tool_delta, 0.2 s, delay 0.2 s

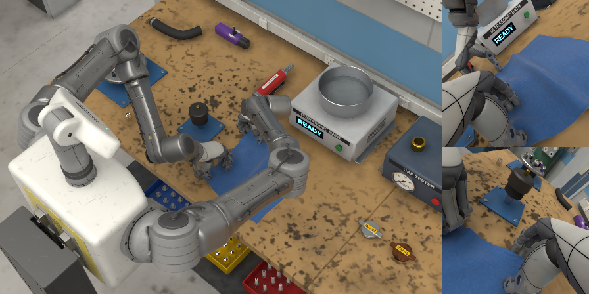R -20 1674 1284, 4 100 -4, -69 6 73, 43, tips 14 21 135, 25 80 136, 7 80 135, -11 80 131. L -132 1680 1155, 0 100 0, -80 0 -60, 43, tips 14 -21 134, 25 -81 136, 7 -80 135, -11 -81 131. Camera 2597, -6 80 60, 100 7 0

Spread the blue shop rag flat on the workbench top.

R498504500498501500500t500500500i500501500m500500500r500500500 L500508501500500500501t500500500i500501500m500500500r500500500
